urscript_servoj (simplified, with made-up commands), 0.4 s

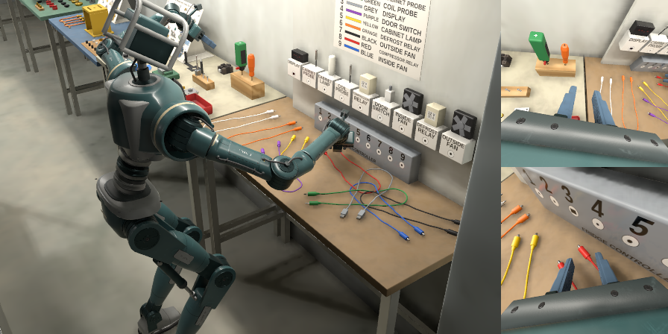R joints 58 38 -50 69 -96 58 -35, 654 -215 36, 46 53 -71, 75 -66 0, 40. L joints 135 86 -104 113 -88 73 18, 468 388 303, 70 -14 -70, -20 -98 0, 30. Torso joints 329. Base. Camera -488 -1530 1021, 43 74 -53, 85 -52 -4
right: servoj([1.0070, 0.6695, -0.8742, 1.1960, -1.6742, 1.0162, -0.6112])
right: rq_move(162)
left: servoj([2.3479, 1.4938, -1.8157, 1.9678, -1.5363, 1.2758, 0.3134])
left: rq_move(185)
set_torso([0.329])
set_base([0.000, 0.000, 0.0000])

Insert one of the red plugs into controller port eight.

right: servoj([1.0315, 0.5719, -0.8921, 1.0641, -1.6828, 0.9920, -0.6698])
right: rq_move(170)
set_base([0.000, 0.000, -0.0001])
